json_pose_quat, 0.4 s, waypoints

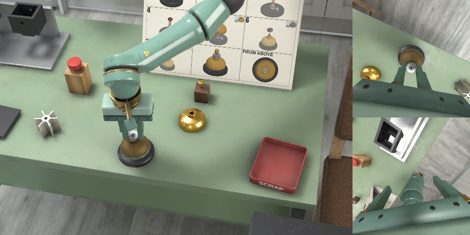R 469 -105 254, 0 0 -100, 0 -100 0, 110. L 545 438 74, 0 -1 -100, 83 -56 0, 26. Base. Camera 852 1260 1114, -30 -58 -75, -85 52 -6
{"right": {"position": [0.469, -0.105, 0.254], "rotation": [0.000, -1.000, 0.000, 0.001], "gripper": 0.110}, "left": {"position": [0.545, 0.438, 0.074], "rotation": [0.002, 0.884, 0.467, -0.002], "gripper": 0.026}, "base": [0.000, 0.000, 0.000]}

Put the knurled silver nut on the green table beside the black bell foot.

{"left": {"position": [0.545, 0.439, 0.072], "rotation": [0.001, 0.590, 0.807, -0.001], "gripper": 0.021}}
